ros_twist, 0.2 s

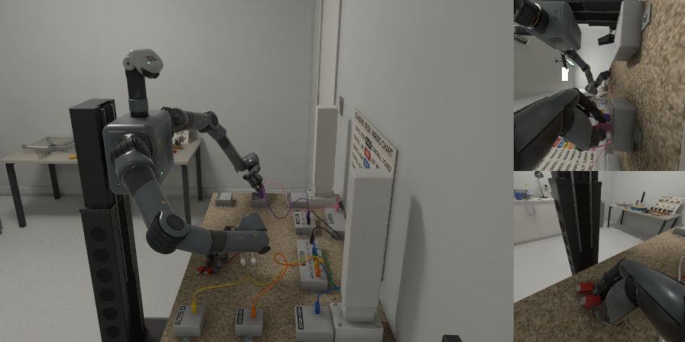R 303 -177 15, -38 -37 -85, -58 81 -10, 6, tips 15 29 124, 24 58 125, 6 45 64, -14 42 56. L 466 434 59, 59 -58 -56, 45 81 -37, 0, tips 15 -39 122, 25 -59 125, 6 -45 64, -14 -43 56. Base. Camera 496 -1399 808, -3 94 -34, 100 3 0

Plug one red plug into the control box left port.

right_twist: {linear: {x: 0.000, y: 0.000, z: 0.000}, angular: {x: 0.00, y: 0.00, z: 0.00}}
right_gripper: {position: 0.000}
right_thumb: {thumb_x: 0.000, thumb_y: 0.000, thumb_z: 0.000}
right_index: {index_x: 0.000, index_y: 0.000, index_z: 0.000}
right_middle: {middle_x: 0.000, middle_y: 0.000, middle_z: 0.000}
right_ring: {ring_x: 0.000, ring_y: 0.000, ring_z: 0.000}
left_twist: {linear: {x: 0.003, y: 0.000, z: -0.012}, angular: {x: 0.00, y: 0.00, z: 0.00}}
left_gripper: {position: 0.000}
left_thumb: {thumb_x: 0.000, thumb_y: 0.000, thumb_z: 0.000}
left_index: {index_x: 0.000, index_y: 0.000, index_z: 0.000}
left_middle: {middle_x: 0.000, middle_y: 0.000, middle_z: 0.000}
left_ring: {ring_x: 0.000, ring_y: 0.000, ring_z: 0.000}
cmd_vel: {linear: {x: 0.000, y: 0.000}, angular: {z: 0.00}}
